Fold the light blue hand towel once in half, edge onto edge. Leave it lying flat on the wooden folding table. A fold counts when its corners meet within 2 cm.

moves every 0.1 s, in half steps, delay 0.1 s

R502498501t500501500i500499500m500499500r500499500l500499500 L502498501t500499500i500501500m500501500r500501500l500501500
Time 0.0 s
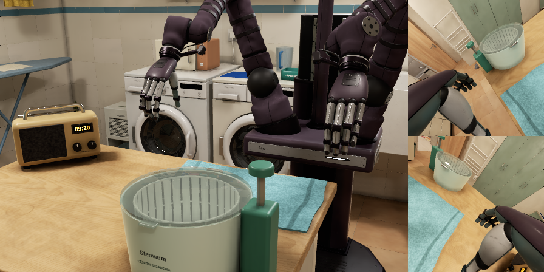C518 R470582561500600500455500410114t515476637i521609641m504609641r487610636l472611618e525497660 L570580478500600500544500590114t515524637i521391641m504391641r487390636l472389618e644499567

R499500494t500503501i500498500r500497500l500498501 L497502500t500497501i500502500r500503500l500502501
R498504483t500509503i500495501m500497500r500495500l500496502 L490506500t500491503i500505501m500503500r500505500l500504502
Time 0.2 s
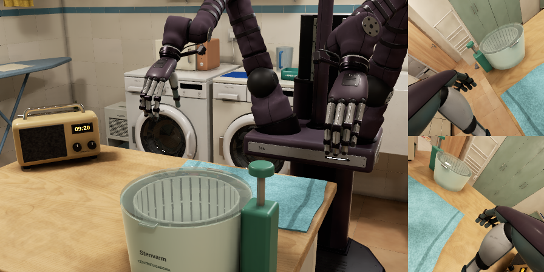C518 R470582561500600500455500410114t515477638i521608641m504609641r487609636l472610619e524497660 L570580478500600500544500590114t515523638i521392641m504391640r487391636l472390619e644499567

R496510469t500505502i500499500m500499500 L483514499t500495502i500501500m500501500
R496514456t500508502i500498500m500499500r500496500 L476520499t500492502i500502500m500501500r500504500
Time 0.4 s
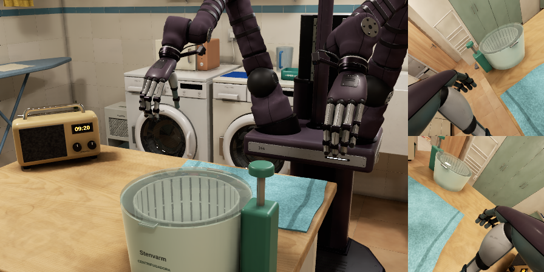C518 R469583558500600500455500411109t515482640i521606641m504607641r487605636l472607620e523497658 L569581478500600500544500590109t515518640i521394641m504393640r487395636l472393620e643499566

R493520447t500501500i500497499m500495500r500496500l501497501 L471528498t500499500i500503499m500505500r500504500l500503501
R492524438i500496500r500496500l500496500 L467534497i500504500r500504500l500504500
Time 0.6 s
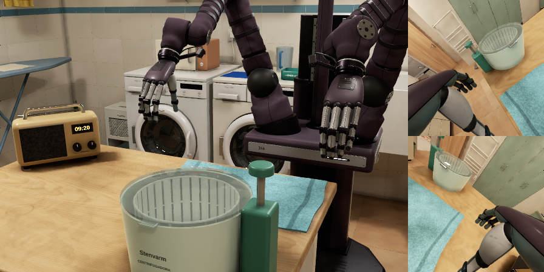C518 R468584554500600500455500411104t515485640i521603641m504605640r488602636l473605621e522497655 L566583477500600500545500590104t515515640i521397641m504395640r488398636l472395621e641500565

R491528430499498502500t500500499i500495500m500495500r500496500l500496500 L464538497500498500500t500500499i500505500m500505500r500504500l500504500
R492532425t500503500i500495500m500495500r500496500l500496500 L462544496t500497500i500505500m500505500r500504500l500504500
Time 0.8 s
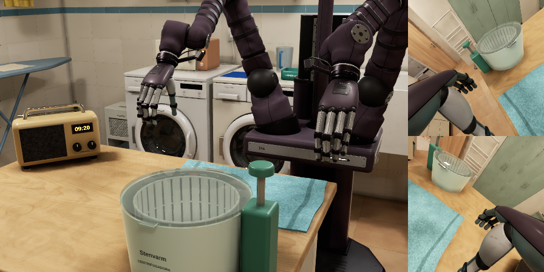C518 R468586550500600500455500410103t515484640i521602641m504602640r488601636l472602621e519497650 L564586477500600501544500590103t515516640i521398641m504398640r488399636l472398621e639500564

R490536421t500504500i500495500m500495500r500495500l500496500 L462548496t500496500i500505500m500505500r500505500l500504500
R490542419t500504500i500495500m500495500r500496500l500496500 L462554496t500496500i500505500m500505500r500504500l500504500
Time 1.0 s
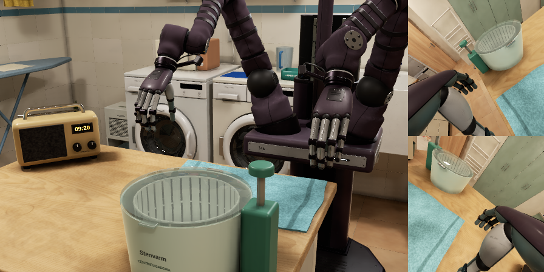C518 R467590542500600500456500410095t515488640i521598641m504598640r488597636l472599621e517498644 L560590477500600501544499590095t515512640i521402641m504402640r488403636l472401621e636501562

R490548419500498500500t500503500i500495500m500495500r500496500l500496500 L466558498499498502500t500497500i500505500m500505500r500505500l500504500
R492552420i500499500m500499500r500496500l500496500 L468560498t500499500i500501500m500501500r500504500l500504500
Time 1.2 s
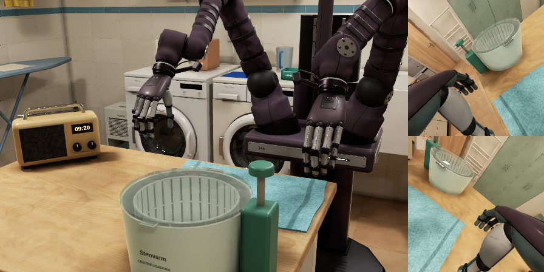C518 R466592537500600500456500410091t515489640i521595641m504596640r488595636l472597621e514500637 L558594476500600501543499590091t515511640i521405641m504404640r488405636l472403621e632503560

R492554423t500509501i500495500m500497500r500495500l500496500 L470560499t500490501i500506500m500503500r500505500l500504500
R493558428t500503500i500495500m500495500r500495500l500496500 L474560497t500497500m500505500r500504500l500504500
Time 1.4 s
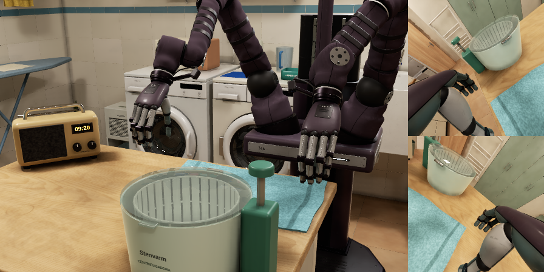C518 R465597531500600501457501410088t515492640i521594641m504595640r488592636l472594621e512502631 L555599476500600500543500590088t515509640i521406641m504405640r488408636l472406621e629504559

R492560435t500502499r500495500l500496500 L478560498t500498499r500504500l500504500
R493560444499498502500t500501499i500495500m500495500r500496500l500496500 L482558501t500499499i500505500m500505500r500504500l500504500
